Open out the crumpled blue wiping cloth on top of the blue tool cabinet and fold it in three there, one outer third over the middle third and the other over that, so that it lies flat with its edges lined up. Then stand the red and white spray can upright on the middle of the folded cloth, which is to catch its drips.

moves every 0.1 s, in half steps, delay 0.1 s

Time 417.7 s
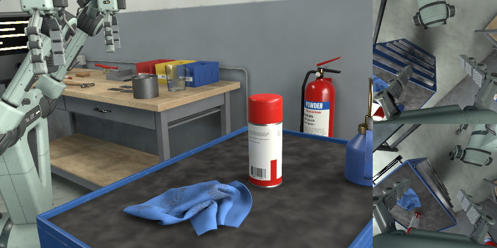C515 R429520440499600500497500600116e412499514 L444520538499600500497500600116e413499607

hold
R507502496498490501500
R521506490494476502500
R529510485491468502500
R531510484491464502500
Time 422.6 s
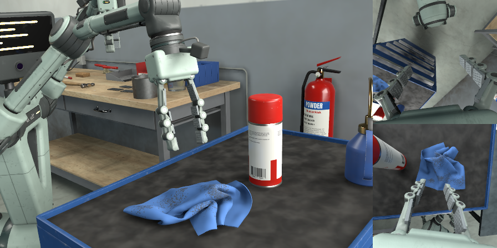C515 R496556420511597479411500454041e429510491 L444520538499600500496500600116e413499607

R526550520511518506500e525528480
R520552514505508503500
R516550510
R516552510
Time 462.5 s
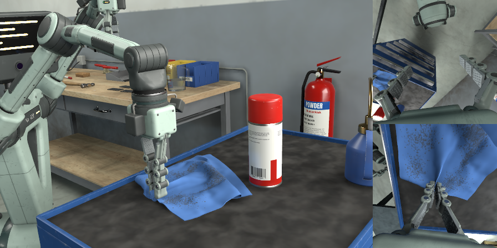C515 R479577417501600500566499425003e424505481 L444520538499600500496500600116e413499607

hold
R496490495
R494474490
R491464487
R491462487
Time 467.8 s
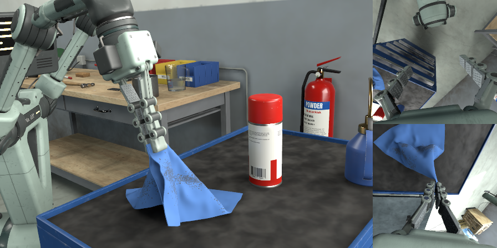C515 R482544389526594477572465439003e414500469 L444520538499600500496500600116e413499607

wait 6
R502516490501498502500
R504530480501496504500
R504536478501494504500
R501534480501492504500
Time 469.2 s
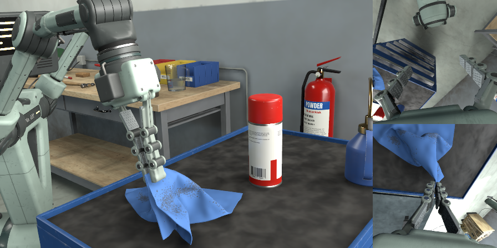C515 R479556384520596483578473443003e415504461 L444520538499600500496500600116e413499607

R470534499506496510500
R472532498508496509500
R482532492507496508500
R494534487507496508500
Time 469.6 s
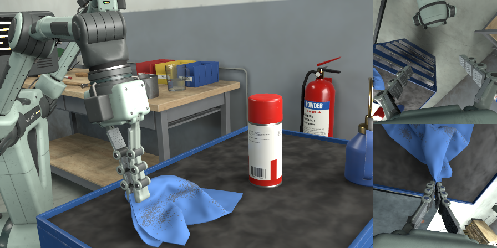C515 R473563384514598488581482444003e415505459 L444520538499600500496500600116e413499607

R498536486505496506500
R497538484505498506500
R498534486502498506500
R498532486502498506500
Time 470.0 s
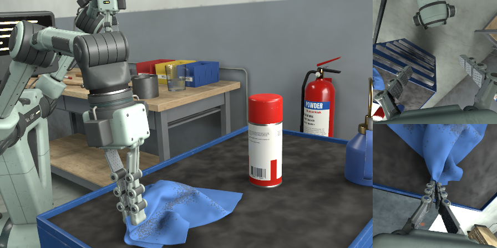C515 R472571380509599493583488446003e418511453 L444520538499600500496500600116e413499607

R499520493503498503500
hold
hold
hold
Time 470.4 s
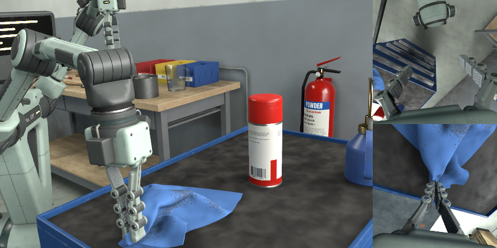C515 R472575379507600494584491446003e419513452 L444520538499600500497500600116e413499607

hold
R500500500500500500540
R500500500500500500540
R500500500500500500540
R500500500500500500540
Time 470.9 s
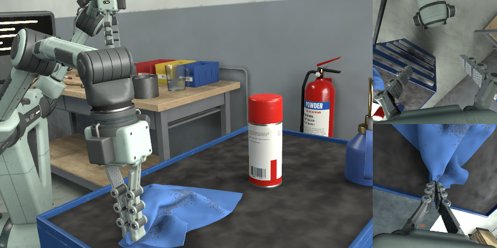C515 R472575379507600494584491446005e419513452 L444520538499600500496500600116e413499607

R500500500500500500537
hold
hold
hold
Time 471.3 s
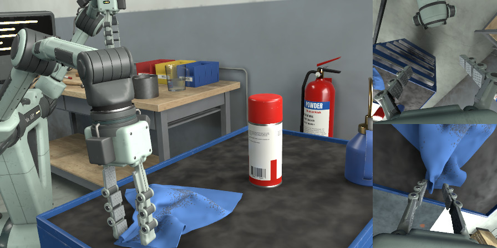C515 R472575379507600494584491446046e419513452 L444520538499600500497500600116e413499607

hold
R500498500
R500494500
R502484499
R502472499
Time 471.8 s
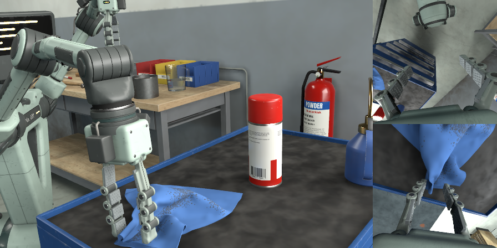C515 R472573379507600494584490446046e419513451 L444520538499600500496500600116e413499607

R500460500
R499452498
R497468500
hold
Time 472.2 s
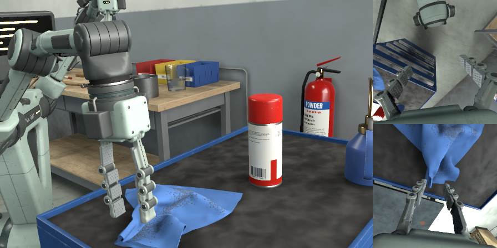C515 R472565379508600494584490447046e418513450 L444520538499600500496500600116e413499607

hold
hold
R502488509500512494540
R504476520499522487540
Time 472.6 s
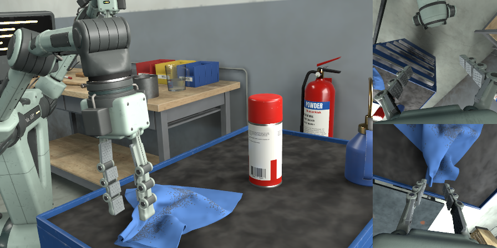C515 R472564379509599494582489443046e417511451 L444520538499600500496500600116e413499607

R504470526500526484540
R503472524500526484540
R503474521500526484540
R504472523501526486540e478468535
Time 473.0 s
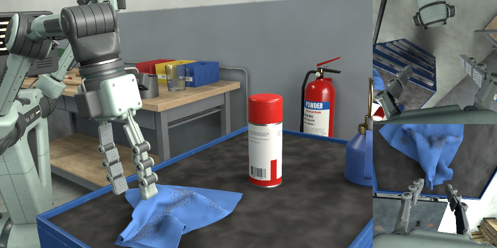C515 R473557385519598490567480428072e413503460 L444520538499600500496500600116e413499607

R504472523501526486532
R504472523500526484500
R504472523500526484500
R504472526501526483500
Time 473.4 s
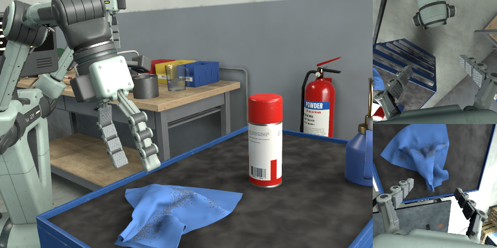C515 R474551390529595486548473417104e410497469 L444520538499600500496500600116e413499607

R509482532504524480500
R517492541506520476500
R521494545507520475500
R521494545509520474500e485486550
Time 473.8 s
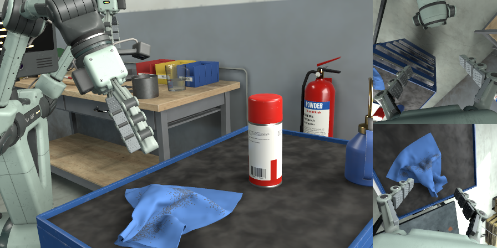C515 R477548398542589483527470409104e405492480 L444520538499600500496500600116e413499607

R521494543509520474500e496492556
R521496543509522474500e500498561
R523496544509522474500e502500562
R521494545509520474500e492498558
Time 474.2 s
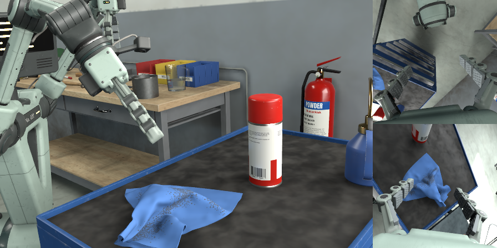C515 R482547408557580480505473404104e405491493 L444520538499600500497500600116e413499607

R521494545509520474500
R520494544509520474500
R521494543508520472500
R523494544506520473500
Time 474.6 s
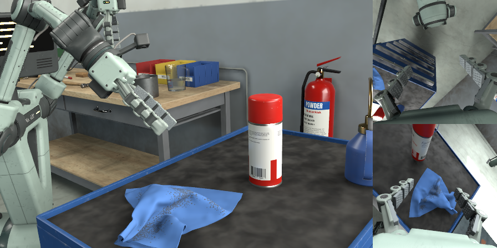C515 R487546418569568475485480403104e400490504 L444520538499600500496500600116e413499607

R521492545507520475500
R524494543509520474500
R545500533507514478500
R568506523505508482500
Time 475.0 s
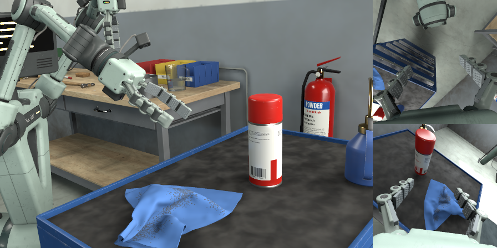C515 R494544427577555468468490406104e398491513 L444520538499600500496500600116e413499607

R581510520504506483500
R579510521503506482500e530512489
R578506522503504482500
R572504519504504483500
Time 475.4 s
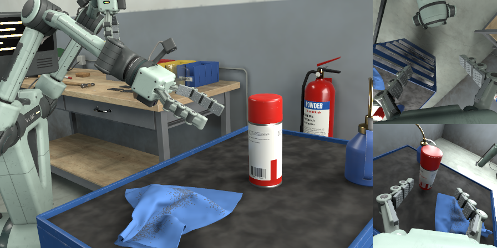C515 R511546431582546465462497407104e406494512 L444520538499600500496500600116e413499607

R547504512502502490500
hold
hold
hold
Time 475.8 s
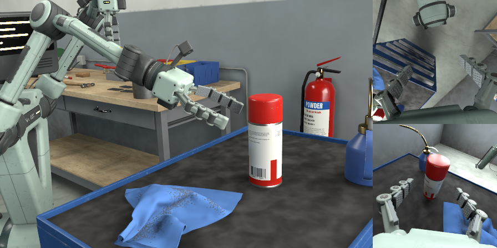C515 R517547433584542465461500408104e409496512 L444520538499600500496500600116e413499607

R517508493
R533516487e527512479
R538520485e530514476
R538518488e530516479
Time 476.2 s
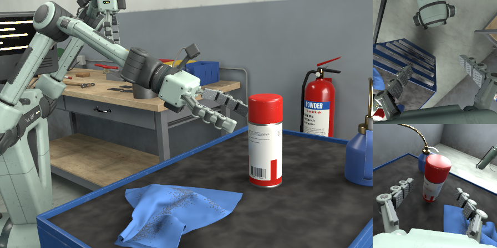C515 R523550430583543465461500408104e414498509 L444520538499600500497500600116e413499607

R538516488e530518479
R539518487e530520479
R538518485e535528488
R535516488500500497500e537534500
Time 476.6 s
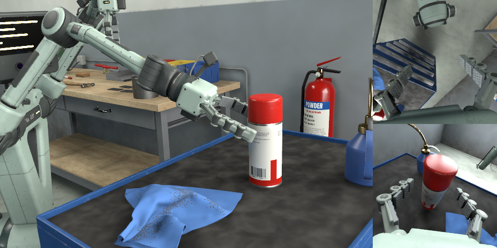C515 R531554427583543465462500408104e421503504 L444520538499600500496500600116e413499607

R520510493e524522503
hold
hold
hold
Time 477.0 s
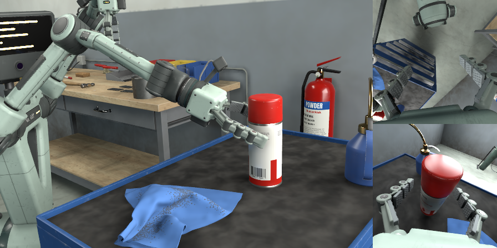C515 R534555427584542465461500408104e424506505 L444520538499600500497500600116e413499607

R500500500500500500460
R500500500500500500460
R500500500500500500460
hold
R500500500500500500460
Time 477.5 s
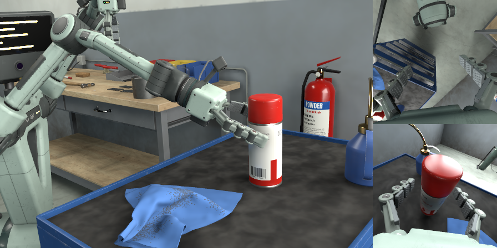C515 R534555427584542465461500408096e424506505 L444520538499600500496500600116e413499607

R500500500500500500468
hold
hold
hold
